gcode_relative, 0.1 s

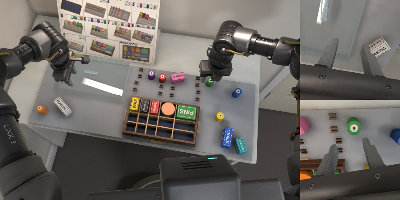R 555 -208 101, 0 0 -100, -4 -100 0, 47. L 593 338 132, 0 0 -100, -97 24 0, 44. Base. Camera 103 57 1113, 35 -2 -93, -8 -100 -1

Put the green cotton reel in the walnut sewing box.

T1 G91 G1 X4.2 Y-3.5 Z-1.1 A-0.2 B-0.4 C-2.6 S46.8
